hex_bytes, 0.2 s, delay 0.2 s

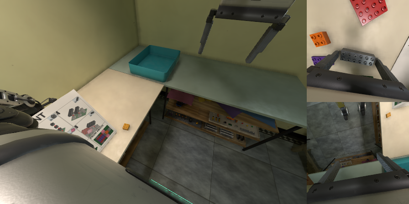R 193 126 279, 0 100 0, -91 0 42, 110. L -556 542 274, 0 100 0, 86 0 -51, 110. Base. Head 25 50. Camera 1345, 0 77 64, 100 0 0

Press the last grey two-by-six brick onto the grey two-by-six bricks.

8008008008008008000007FE7FD8047F88017FD000800800800800800
